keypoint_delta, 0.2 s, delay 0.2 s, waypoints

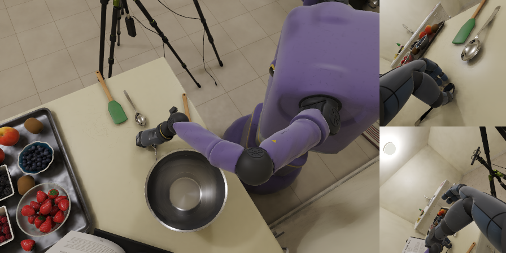R 214 521 690, -53 -4 -84, -84 9 53, 83, tips 17 -11 104, 26 92 107, 7 92 107. L -102 921 327, -3 100 -6, 99 4 12, 27, tips 18 -19 105, 26 -62 107, 7 -62 107. Camera 937, 5 92 39, 100 -5 0

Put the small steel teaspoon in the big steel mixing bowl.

R500500500500500500500500500 L500502500504500505495499504t502501500i500500500m500500500
